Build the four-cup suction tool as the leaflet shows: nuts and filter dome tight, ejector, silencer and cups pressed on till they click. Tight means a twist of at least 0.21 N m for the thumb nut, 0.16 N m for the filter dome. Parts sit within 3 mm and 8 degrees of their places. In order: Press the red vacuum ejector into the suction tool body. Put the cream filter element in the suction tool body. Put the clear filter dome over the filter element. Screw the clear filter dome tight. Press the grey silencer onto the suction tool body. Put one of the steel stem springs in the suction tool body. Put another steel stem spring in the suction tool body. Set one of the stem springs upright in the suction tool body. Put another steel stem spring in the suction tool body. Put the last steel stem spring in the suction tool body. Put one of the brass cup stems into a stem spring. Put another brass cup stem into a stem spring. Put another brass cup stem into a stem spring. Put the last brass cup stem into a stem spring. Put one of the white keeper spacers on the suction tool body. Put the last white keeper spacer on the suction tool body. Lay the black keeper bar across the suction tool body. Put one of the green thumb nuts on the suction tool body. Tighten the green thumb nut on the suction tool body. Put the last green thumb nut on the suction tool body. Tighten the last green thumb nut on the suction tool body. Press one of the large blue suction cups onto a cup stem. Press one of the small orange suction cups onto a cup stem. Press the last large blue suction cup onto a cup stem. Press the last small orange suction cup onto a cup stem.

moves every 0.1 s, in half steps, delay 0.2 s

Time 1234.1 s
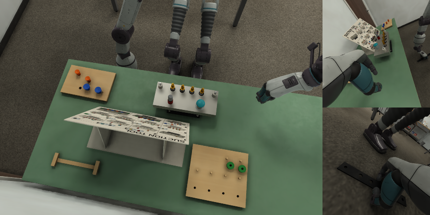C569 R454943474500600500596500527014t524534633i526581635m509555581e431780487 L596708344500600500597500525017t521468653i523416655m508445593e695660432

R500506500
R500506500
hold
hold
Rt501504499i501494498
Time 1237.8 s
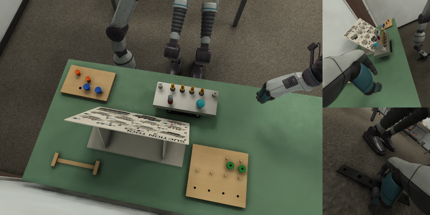C569 R454938474500600500596500527014t525534634i527580635m509556578e422775488 L596708344500600500597500525017t521468653i523416655m508445593e695660432

R500486500
R498486500
R502488500
R502488500
R500488498e484490493
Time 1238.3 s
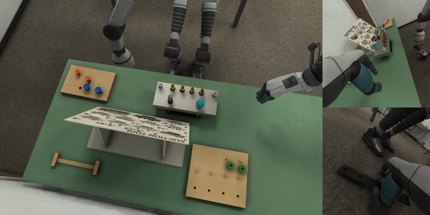C569 R454935474500600500596500528014t525534634i527580635m509556578e417773489 L596708344500600500597500525017t521468653i523416655m508445593e695660432

R498490498
R500492498
hold
R500496500
R500498502
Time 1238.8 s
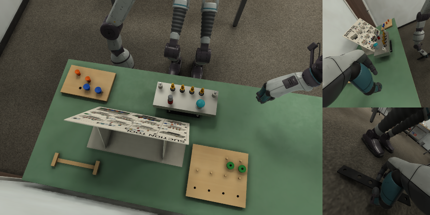C569 R454933474500600500596500527014t525534634i527580635m509556578e415771488 L596708344500600500597500525017t521468653i523416655m508445593e695660432

hold
hold
hold
R500492498
R500486498
R497478496
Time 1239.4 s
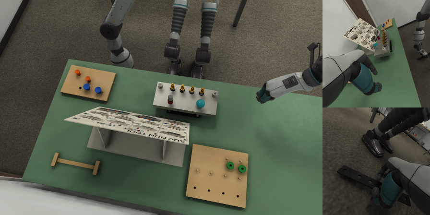C569 R454932474500600500596500527014t525534634i527580635m509556578e414771488 L596708344500600500597500525017t521468653i523416655m508445593e695660432

R498474498
R497470496
R497468496
R500468498
R498468500e470474493
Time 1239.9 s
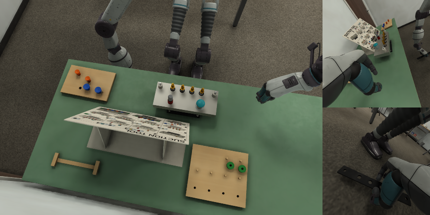C569 R454926473500600500596500527014t525534634i527580635m509556578e407765489 L596708344500600500597500525017t521468653i523416655m508445593e695660432

R498468500e472474491
R497466494
R500468498
R497468496
R500468498
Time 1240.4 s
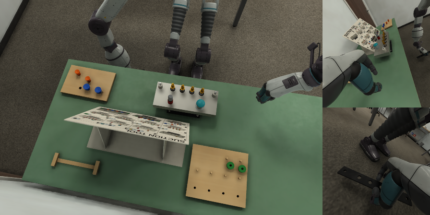C569 R453918473500600500596500527014t525534634i527580635m509556578e400758487 L596708344500600500597500525017t521468653i523416655m508445593e695660432

R500466498
R500466498
R497466496
R497466496e476474492
R499466496e478474490
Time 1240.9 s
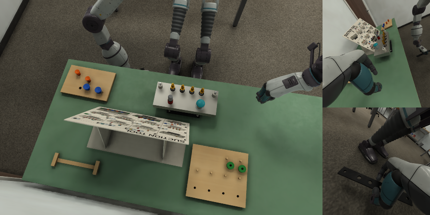C569 R453909472500600500596500527014t525534634i527580635m509556578e393752487 L596708344500600500597500525017t521468653i523416655m508445593e695660432

R497466494e478472492
R498468498e479474496
R498468498
R498466500
R497466496
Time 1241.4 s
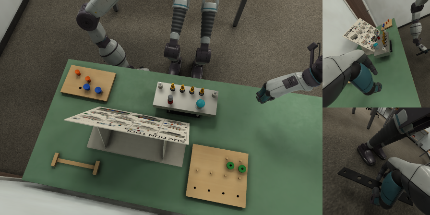C569 R452901471500600500596500528014t525534634i527580635m509556578e388745485 L596708344500600500597500525017t521468653i523416655m508445593e695660432

R498466498
R500466500
R498466498
R497466496e483472495
R499466496e484474493
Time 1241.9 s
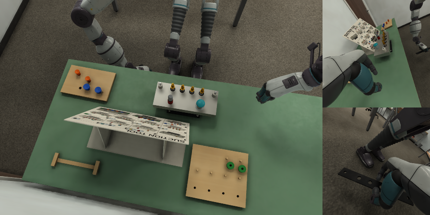C569 R452893471500600500596500527014t525534634i527580635m509556578e383739486 L596708344500600500597500525017t521468653i523416655m508445593e695660432

R497466496e485474497
R498468500e486476501
R500472500
R500476500
R500478498
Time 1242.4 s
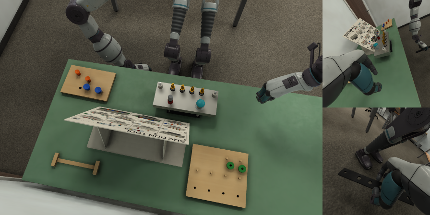C569 R451885471500600500596500527014t525534634i527580635m509556578e379732485 L596708344500600500597500525017t521468653i523416655m508445593e695660432

R500482498
R500486498
R498490498
hold
hold
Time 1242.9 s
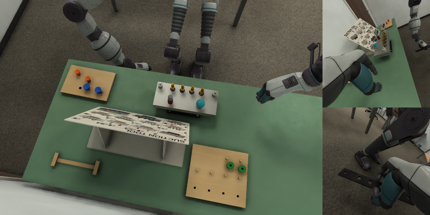C569 R451881470500600500596500527014t525534634i527580635m509556578e378729486 L596708344500600500597500525017t521468653i523416655m508445593e695660432

hold
R500512502
R500524502
R501542504
R501552504e524540496
R501566508e532550496
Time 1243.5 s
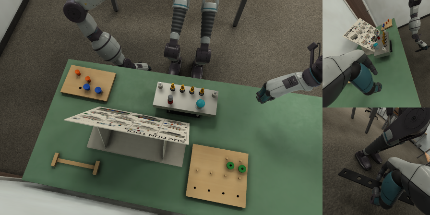C569 R451884470500600500596500527014t525534634i527580635m509556578e379733486 L596708344500600500597500525017t521468653i523416655m508445593e695660432

R501572504e536556499
R505578507t502515493i501488495e543562504
R507582507e548566505
R506584509e554566506
R506584509e556566508
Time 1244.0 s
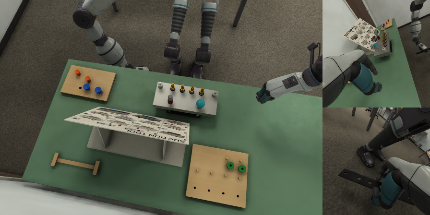C569 R452901472500600501596499527014t526534634i527580635m509556578e389747486 L596708344500600500597500525017t521468653i523416655m508445593e695660432

R503584507e563566509
R505582505e567566508
R503572504e562556505
R503558504
R501542504
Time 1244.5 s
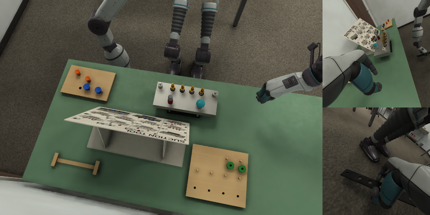C569 R453923473501600501596499527013t526534633i526580636m509556578e406764488 L596708344500600500597500525017t521468653i523416655m508445593e695660432

R503532504
R503524504
R500522502t500514494i503486494
R500520502
R500520500
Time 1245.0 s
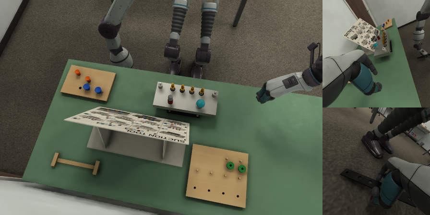C569 R454932474500600500596500527013t526535633i526580636m509556578e414771489 L596708344500600500597500525017t521468653i523416655m508445593e695660432

R500520500
R500522500
R500522500
R502520502
R500520500
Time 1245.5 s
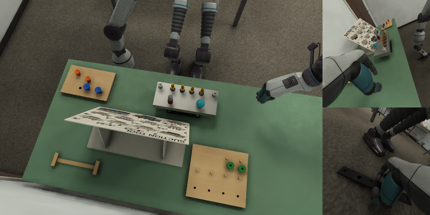C569 R453938474500600500596500527013t525535633i527580636m509556578e422776489 L596708344500600500597500525017t521468653i523416655m508445593e695660432

R500520500
R500520500
R500518502
R500510500
hold
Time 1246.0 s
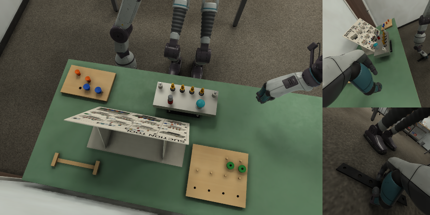C569 R454943475500600500596500527013t525535633i527580636m509556578e431780488 L596708344500600500597500525017t521468653i523416655m508445593e695660432

R500504500
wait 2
Rt500507497i500493497
Rt500501500i500499500
Rt500499500i500501500
hold
Rt500498500i500502500
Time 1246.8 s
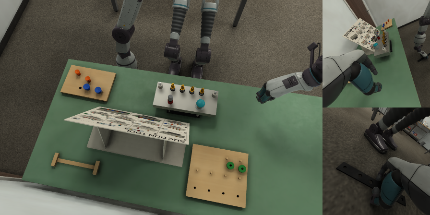C569 R454943475500600500596500527013t525534633i527580635m509556578e431780488 L596708344500600500597500525017t521468653i523416655m508445593e695660432

Rt500498500
Rt500493501i499506500m500500501
Rt500494500i499507500m500499506
Rt499497500i498506500m500499507
Ri499502500m500500507
